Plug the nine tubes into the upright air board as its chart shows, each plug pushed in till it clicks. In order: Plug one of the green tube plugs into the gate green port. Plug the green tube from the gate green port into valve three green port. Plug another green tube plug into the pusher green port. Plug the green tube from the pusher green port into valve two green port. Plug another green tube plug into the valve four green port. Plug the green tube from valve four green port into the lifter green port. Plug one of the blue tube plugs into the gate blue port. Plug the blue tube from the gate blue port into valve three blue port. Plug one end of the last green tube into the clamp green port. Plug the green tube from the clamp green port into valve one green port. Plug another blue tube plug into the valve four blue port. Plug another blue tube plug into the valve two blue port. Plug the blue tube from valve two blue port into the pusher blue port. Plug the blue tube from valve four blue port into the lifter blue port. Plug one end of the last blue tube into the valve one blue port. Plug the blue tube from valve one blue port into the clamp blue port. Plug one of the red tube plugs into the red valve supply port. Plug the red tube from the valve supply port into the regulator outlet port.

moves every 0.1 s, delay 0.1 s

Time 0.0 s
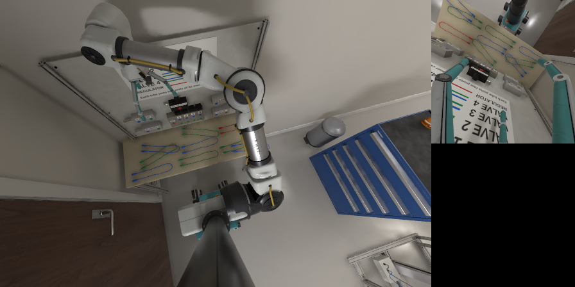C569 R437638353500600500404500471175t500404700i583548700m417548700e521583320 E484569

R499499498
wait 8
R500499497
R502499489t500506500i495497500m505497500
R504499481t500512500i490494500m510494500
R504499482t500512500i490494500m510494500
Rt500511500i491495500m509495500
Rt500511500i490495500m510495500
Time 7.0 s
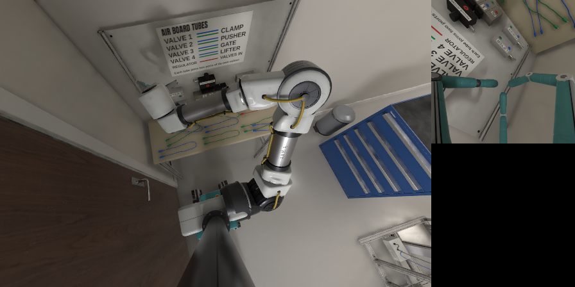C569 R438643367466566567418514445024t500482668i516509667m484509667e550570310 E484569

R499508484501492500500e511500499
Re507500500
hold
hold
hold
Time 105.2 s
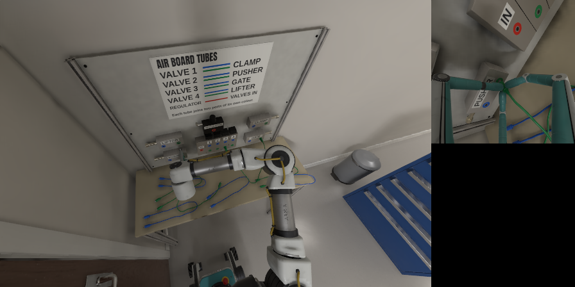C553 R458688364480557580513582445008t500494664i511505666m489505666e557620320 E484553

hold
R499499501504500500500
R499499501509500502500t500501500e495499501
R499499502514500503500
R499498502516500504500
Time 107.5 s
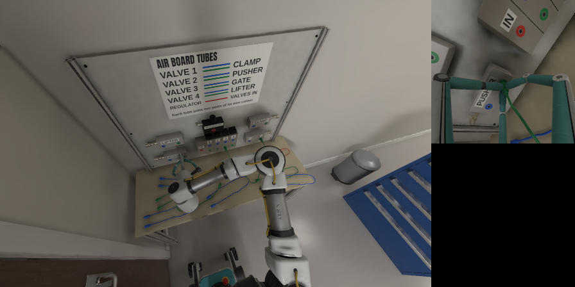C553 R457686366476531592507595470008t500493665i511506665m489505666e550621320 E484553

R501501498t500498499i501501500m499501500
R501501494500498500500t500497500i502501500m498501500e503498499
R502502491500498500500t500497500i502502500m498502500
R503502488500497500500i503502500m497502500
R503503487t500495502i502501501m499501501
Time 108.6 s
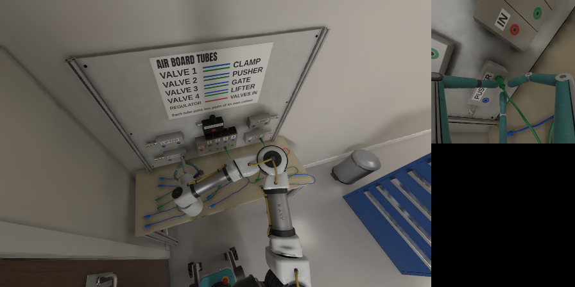C553 R459689362472531591508595471021t500483667i515508667m485508668e552621320 E484553

hold
R499498499500500499500t500503500i498499500m503499500
Rt500505500i496498500m504498500
R498498499t500505500i496498500m504497500
Rt500505500i496498500m504497500
Rt500505500i496498500m504497500
R499498500t500505500i496498500m505498500
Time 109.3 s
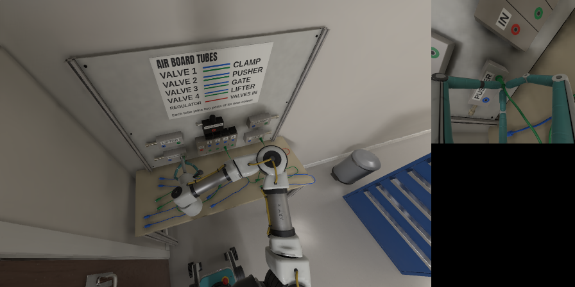C553 R458688362473531591509595470009t500490667i510506667m491505668e552621320 E484553

R499497501t500505500i496498500m505498500
R499496503t500505500i501500500m500500499
R498496506t500503498i496497498m504497497
R498497507t500507495i489493494m511493493
R498498508t500511492i483490489m518489489
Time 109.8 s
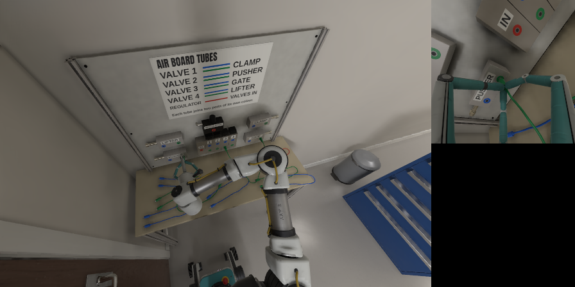C553 R458688363472531591509595470004t500496666i509505667m492505667e552621320 E484553

R497498509t500512492i482489489m519489489
R497498510
R497499511m519488489
hold
hold
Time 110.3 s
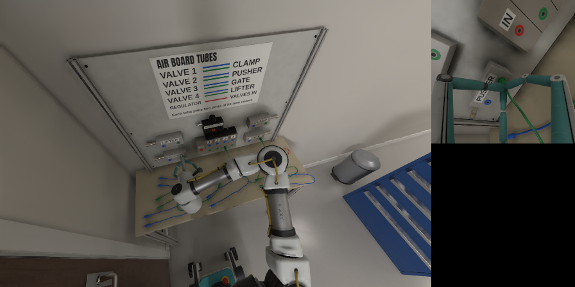C553 R457687365472531591509595470003t500497665i509505666m492505667e552621321 E484553

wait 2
R498500509t500506497i490494495m510494495
R498500511t500501500i499500500m501500500
R499500509t500499500i500500501m500500501
R500500506t500497501i501500501m499500501
R500500503t500497501i502500502m498500502
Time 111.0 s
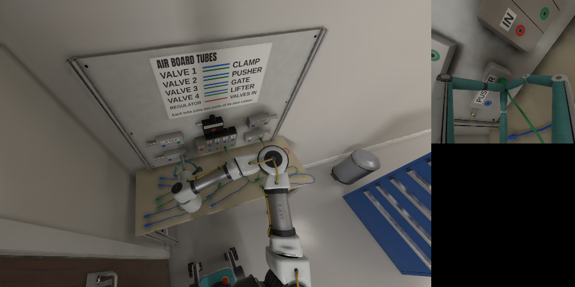C553 R457687366472531591509595470004t500497664i509506665m492506665e552621322 E484553

R501500499t500496500i503501502m497501502e500497499
R502499493t500488501i509505503m491505503e500497499
R504499485t500489502i509505502m490505504e499495499
R506494476497500499500i504502501m494504502
R508490469494500498500i499500500m500500501
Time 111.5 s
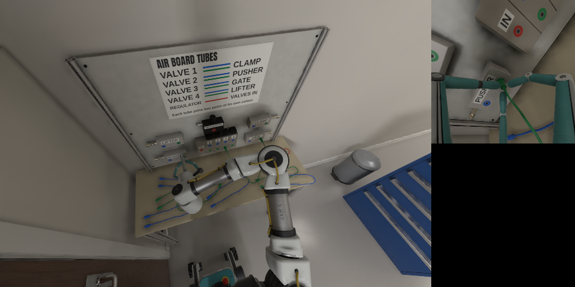C553 R459687363473531591509595470023t500485666i516510667m484509668e553620320 E484553

R510483464488501496500t500499501i498499500m502499499
R511479459484501495500
R512475456481500494500e522478489
R511475457480500494500e522479489
R508481468485500496500
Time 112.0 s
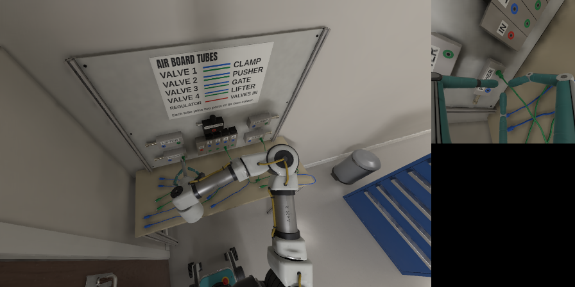C553 R463682349475547585514589455024t500482667i516509668m484509667e558613317 E484553

R503489482491500498500
hold
hold
hold
hold
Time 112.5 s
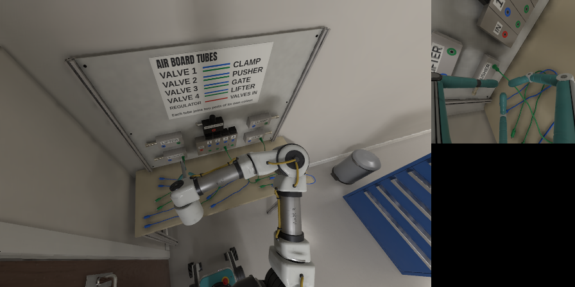C553 R465679340477558578517581444024t500482667i516509668m484509667e561610314 E484553

R515508495496500498500t500505500i496497500m504497500
R531518492492500497500
R545525489489500497500i496497500m504498500
R549528489488501497500t500502499i497499499m502499499e552517500
R550529488488501496500t500505497i493497497m506497497
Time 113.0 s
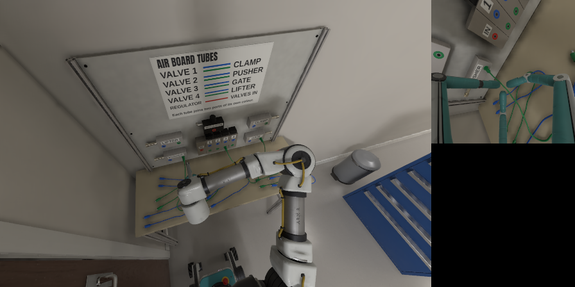C553 R473683339478564574519577439015t500487667i512507667m488507667e569612315 E484553

R549528488488501496500t500500501i499500500m501499500
R549528487487501496500t500499501m500500501
R549528487487501496500
R549529488487501496500e554525487
R546527488488500496500e552524484
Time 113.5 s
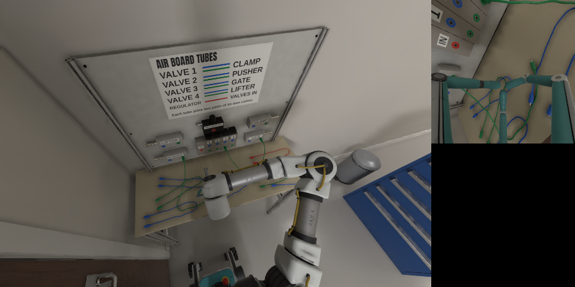C553 R494696334482577562521564426011t500488667i510506667m490506667e589620313 E484553

R533519491e538516486
R517510494495500499500
hold
hold
hold
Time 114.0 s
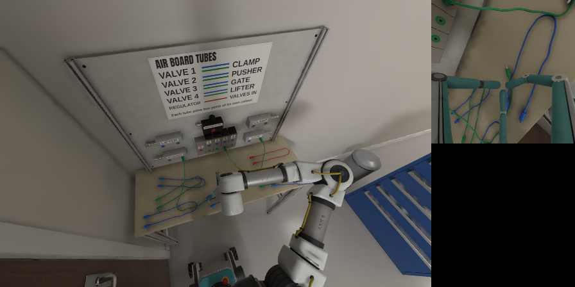C553 R506705330485584553523555420012t500488667i510506667m490506667e602626309 E484553

hold
R498499499500508499500t500494500i506503500m495503500
R497498498500516499500
R495498497501522499500
R494498497501524500500i501501500
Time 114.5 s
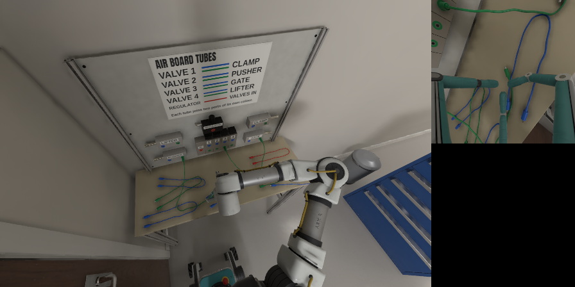C553 R506705330491584553515554417022t500482667i515509667m485508667e598625311 E484553

R495499496500524500500
R496499497500524500500
R496499498500524499500e465495510
R496499498500524499500e467494508
R495499498500524500500
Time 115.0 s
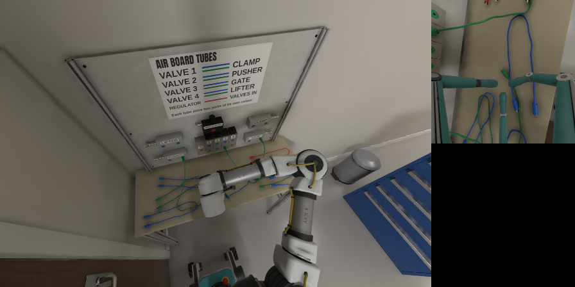C553 R506705330509584554487554417024t500482667i516509667m485509667e582622316 E484553

R495499498500523500500
R497499498500517500500
hold
hold
hold
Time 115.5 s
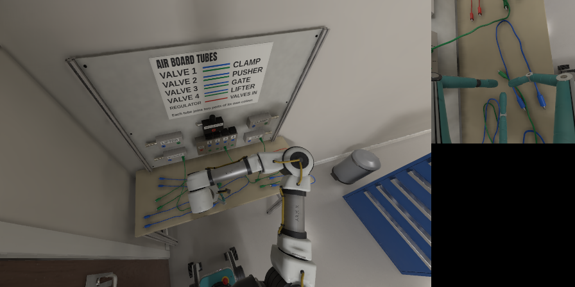C553 R506705329522584549467554423024t500482667i516509667m485509667e572621319 E484553

R499499499
hold
R499498499501500500500
R499498499501501500500
R498498499501502500500
R498499499
hold
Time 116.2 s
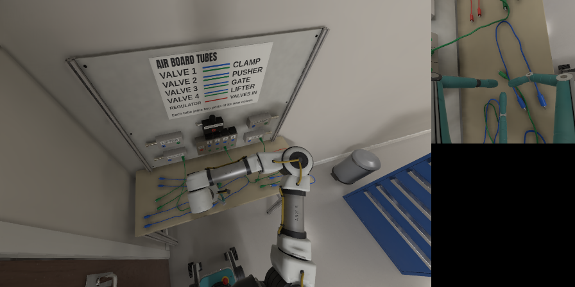C553 R506704329523584550466555424024t500482667i516509667m485509667e571620319 E484553

hold
hold
R503511506
R506523513
R509532518
R509532518
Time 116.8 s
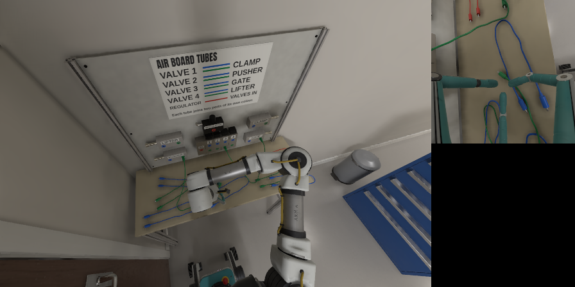C553 R507708331523584550465555424024t500482667i516509667m485509667e571623320 E484553

R507526514
R506520511e508511502
R504514508e507506501
R503510506
R501505503
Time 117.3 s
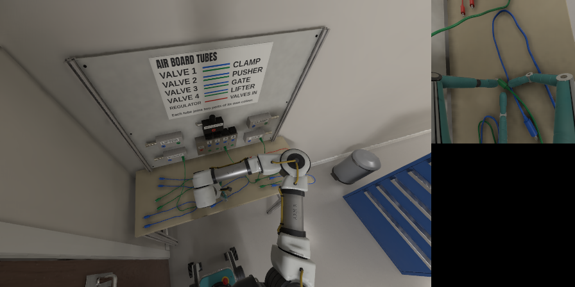C553 R510718337523584549465555424024t500482667i516509667m485509667e574628321 E484553

R500502501
hold
Rm499501501
Ri501501501
Ri501501502m499501502
Rt500505500i497498501m503499501
Rm503498501
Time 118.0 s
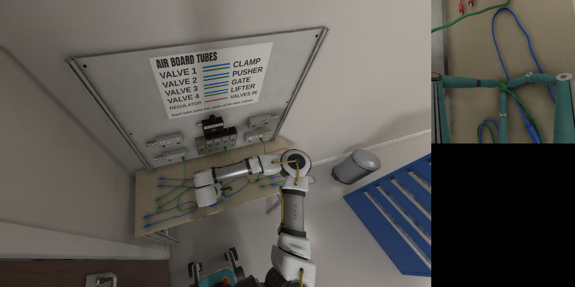C553 R510719338523584549465555424023t500482667i515509666m485508666e575629321 E484553

Rt500505500i496498501m504498501
Rt500505500i496498500m504498500
Rt500500501i496498500m504499500
Rt500499500i495498500m500501500
Rt500501500i499500500m501500500
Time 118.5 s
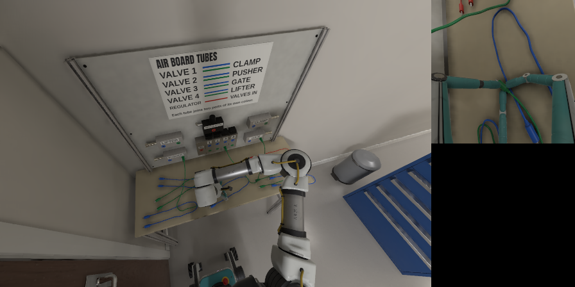C553 R510719338523584550465555424013t500487668i511506668m488506668e575629321 E484553

R500501499t500504498i496499498m505498498
Rt500506498i495498497m506498497
Ri495498497
Rt500504498m507497496
Rt500504498i493497496m508497496
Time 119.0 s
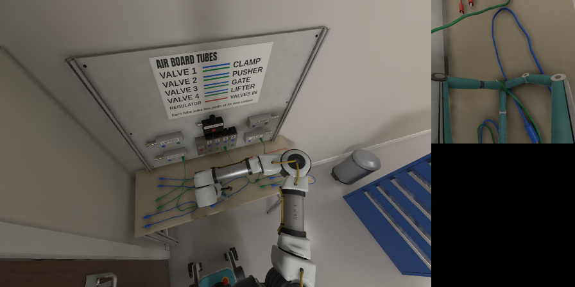C553 R510719338523584550465555424011t500489666i511505668m488506668e575629321 E484553

hold
Rt500504498i492497495m509496495
Rt500504499i491496495m510496495
hold
Rt500504499i490496494m511495494
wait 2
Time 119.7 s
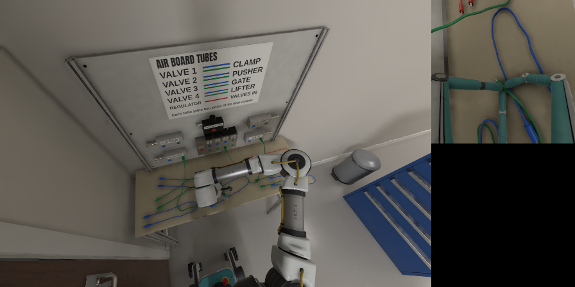C553 R510719338523584550465555424009t500492663i511504668m488505668e575629321 E484553

R500495499
R500488499
R500479499500499500500
R499471498501499501500t500500501i492498496m508497496
R500461498502497503500
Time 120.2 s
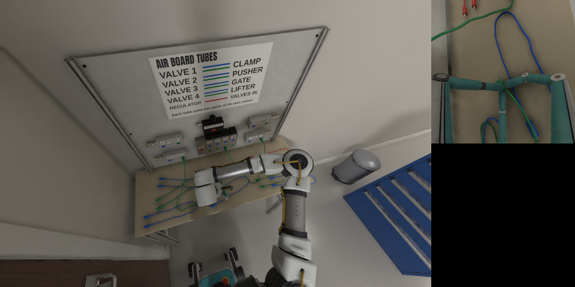C553 R511716338523584550465555424007t500494663i511504667m489504668e576627320 E484553

R500452498504495505500
R501442499506491508500t500501500e539478479
R502436499508489511500e549480474
R503433499509487512500m508498496e555484470
R503432500509486513500e559492468
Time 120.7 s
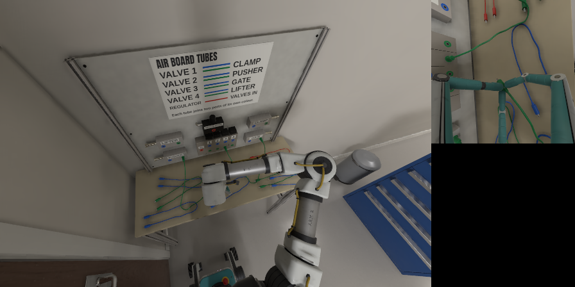C553 R510694339509582557467557424007t500493664i511504667m489504668e587619314 E484553

R503434504508486513500e558500468
R504435510508486514500e558510468
R505439520508485515500e556519468
R506443529508485516500e553526469
R506452534508485516500
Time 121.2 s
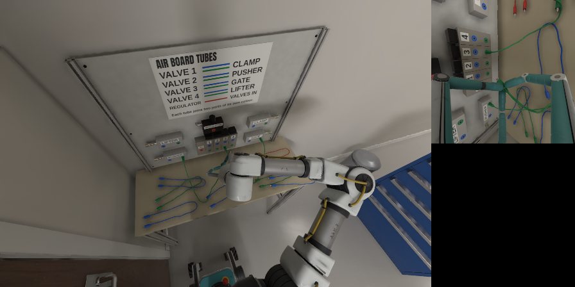C553 R509668344481574565471559424007t500493664i511504668m489504668e609619302 E484553

R506462535507486515500
R504488529507487514500i492497496
R502514522506489512500i493497496
R500540514505490511500i492497496
R499555510504491510500i493498496
